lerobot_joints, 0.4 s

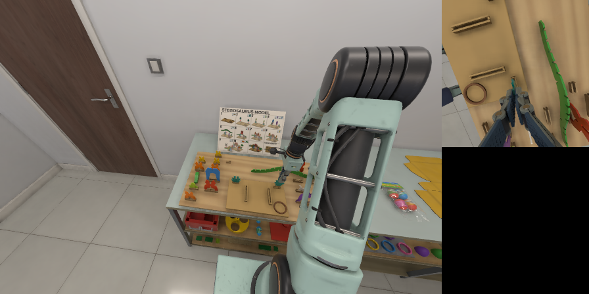R joints 7 32 -7 112 7 36 -108, 470 -106 113, 1 0 -100, 100 -2 1, 3. Torso joints 353. Base. Camera 2 145 735, 73 9 -68, 12 -99 0
{"j1.pos": 7.5, "j2.pos": 31.9, "j3.pos": -7.3, "j4.pos": 112.4, "j5.pos": 6.5, "j6.pos": 35.7, "j7.pos": -107.9, "grip.pos": 2, "t1.pos": 353.1, "forward.pos": 0.0, "left.pos": 0.0, "turn_left.pos": 0.0}

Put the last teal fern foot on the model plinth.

{"j1.pos": 7.6, "j2.pos": 32.9, "j3.pos": -7.0, "j4.pos": 112.6, "j5.pos": 6.7, "j6.pos": 34.5, "j7.pos": -108.0, "grip.pos": 0, "t1.pos": 353.1, "forward.pos": 0.0, "left.pos": -0.1, "turn_left.pos": 0.0}
